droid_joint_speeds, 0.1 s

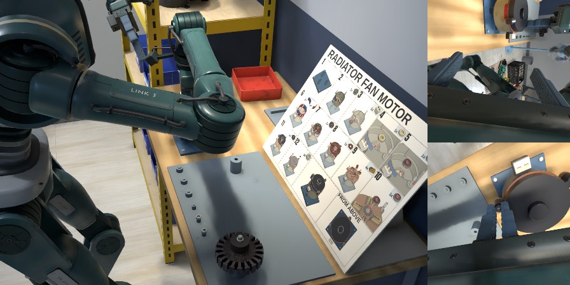R joints 74 21 -78 111 -102 100 98, 368 -24 122, 1 1 -100, 18 98 1, 9. L joints 127 113 -131 134 -59 63 -172, 289 247 178, 19 -79 -59, -24 -62 75, 110. Torso joints 430. Base. Camera 139 -965 711, 24 78 -57, 96 -29 1

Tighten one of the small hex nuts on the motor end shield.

[-0.09, -0.03, 0.09, -0.01, -0.06, 0.10, 1.41, 0.94, 0.00, 0.00, 0.00, 0.00, 0.00, 0.00, 0.00, 0.00, 0.000, 0.000, 0.000, 0.00]
